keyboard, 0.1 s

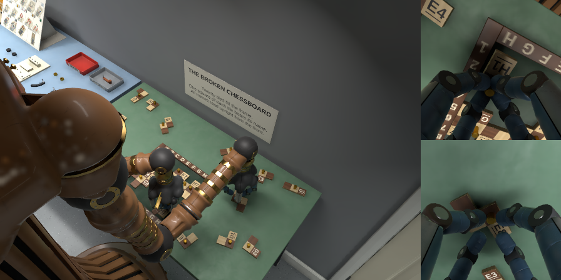R 143 1146 688, -1 100 0, 8 0 100, 26, tips 0 -23 178, 23 0 178, 0 23 179, -22 0 179. L -126 1138 626, 0 100 0, -84 0 -54, 7, tips 0 12 178, 14 0 178, 0 -15 178, -13 0 178. Base. Camera 1202, 2 77 64, 100 -3 0

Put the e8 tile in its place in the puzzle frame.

R> f6 x5 thumb 0 3 0 index -4 0 0 middle 0 -5 0 ring 5 0 0 L> a1 f7 s1 x7
